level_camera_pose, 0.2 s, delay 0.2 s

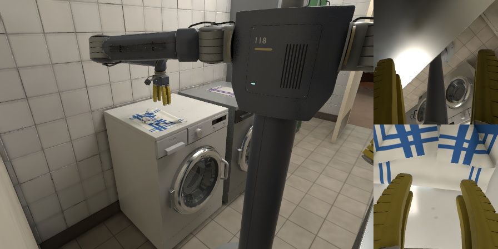R -148 378 1203, 0 100 0, -67 0 74, 71. L 287 147 205, 0 100 0, -100 0 -5, 110. Camera 1319, 0 40 92, 100 1 0
R463594551500600500433500574071 L572537301500600500400500495110

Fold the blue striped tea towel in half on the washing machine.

R465598552500600500433500574110
